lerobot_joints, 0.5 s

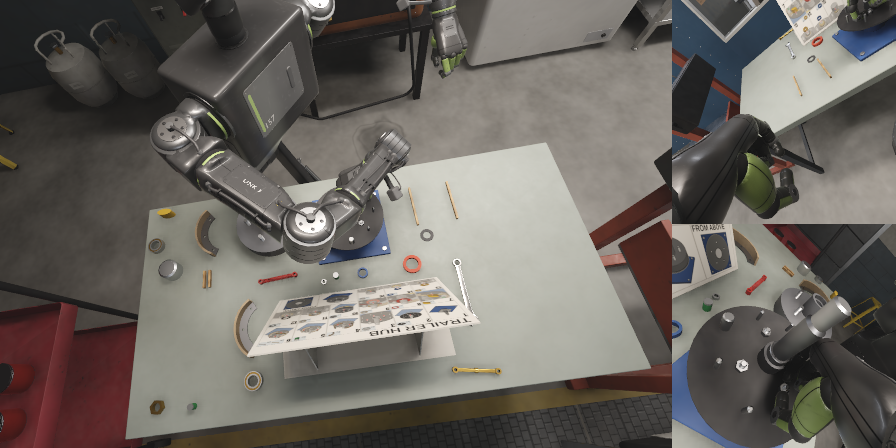R joints 85 6 -105 97 109 -100 -133, 307 -34 921, 2 0 -100, -72 -69 -1, 5, tips 17 32 106, 18 61 107, 7 43 73, -10 40 65, -21 39 59. L joints 54 111 -68 122 118 -42 -41, 318 403 1014, 1 1 -100, -76 65 0, 8, tips 18 -30 106, 18 -63 108, 7 -43 74, -10 -40 66, -22 -39 60. Torso joints 473. Base. Camera 580 -361 1761, -31 27 -91, 83 55 -11
{"right_j1.pos": 84.7, "right_j2.pos": 6.4, "right_j3.pos": -105.2, "right_j4.pos": 96.5, "right_j5.pos": 108.6, "right_j6.pos": -100.4, "right_j7.pos": -133.1, "right_grip.pos": 5, "right_thumb_x.pos": 17.4, "right_thumb_y.pos": 32.4, "right_thumb_z.pos": 105.9, "right_index_x.pos": 18.4, "right_index_y.pos": 61.1, "right_index_z.pos": 107.3, "right_middle_x.pos": 6.6, "right_middle_y.pos": 43.3, "right_middle_z.pos": 73.0, "right_ring_x.pos": -9.5, "right_ring_y.pos": 40.2, "right_ring_z.pos": 64.9, "right_little_x.pos": -21.5, "right_little_y.pos": 39.0, "right_little_z.pos": 58.5, "left_j1.pos": 53.6, "left_j2.pos": 110.9, "left_j3.pos": -67.5, "left_j4.pos": 122.1, "left_j5.pos": 117.9, "left_j6.pos": -41.9, "left_j7.pos": -40.8, "left_grip.pos": 8, "left_thumb_x.pos": 17.7, "left_thumb_y.pos": -30.5, "left_thumb_z.pos": 106.4, "left_index_x.pos": 17.7, "left_index_y.pos": -63.3, "left_index_z.pos": 107.9, "left_middle_x.pos": 6.6, "left_middle_y.pos": -43.2, "left_middle_z.pos": 73.7, "left_ring_x.pos": -9.8, "left_ring_y.pos": -39.8, "left_ring_z.pos": 66.4, "left_little_x.pos": -21.6, "left_little_y.pos": -38.9, "left_little_z.pos": 59.8, "t1.pos": 472.7, "forward.pos": 0.0, "left.pos": 0.0, "turn_left.pos": 0.0}

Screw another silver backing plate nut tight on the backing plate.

{"right_j1.pos": 82.0, "right_j2.pos": 16.9, "right_j3.pos": -101.3, "right_j4.pos": 96.6, "right_j5.pos": 116.1, "right_j6.pos": -86.8, "right_j7.pos": -105.4, "right_grip.pos": 0, "right_thumb_x.pos": 19.0, "right_thumb_y.pos": 46.6, "right_thumb_z.pos": 99.9, "right_index_x.pos": 20.6, "right_index_y.pos": 49.8, "right_index_z.pos": 101.5, "right_middle_x.pos": 6.6, "right_middle_y.pos": 43.4, "right_middle_z.pos": 67.5, "right_ring_x.pos": -10.5, "right_ring_y.pos": 40.7, "right_ring_z.pos": 60.2, "right_little_x.pos": -20.9, "right_little_y.pos": 39.4, "right_little_z.pos": 54.1, "left_j1.pos": 53.6, "left_j2.pos": 110.9, "left_j3.pos": -67.7, "left_j4.pos": 122.2, "left_j5.pos": 117.8, "left_j6.pos": -41.8, "left_j7.pos": -40.8, "left_grip.pos": 8, "left_thumb_x.pos": 17.7, "left_thumb_y.pos": -30.6, "left_thumb_z.pos": 106.3, "left_index_x.pos": 18.1, "left_index_y.pos": -62.5, "left_index_z.pos": 107.4, "left_middle_x.pos": 6.6, "left_middle_y.pos": -43.2, "left_middle_z.pos": 73.8, "left_ring_x.pos": -10.0, "left_ring_y.pos": -39.9, "left_ring_z.pos": 66.2, "left_little_x.pos": -21.1, "left_little_y.pos": -38.9, "left_little_z.pos": 59.1, "t1.pos": 473.6, "forward.pos": 0.0, "left.pos": 0.0, "turn_left.pos": 0.0}
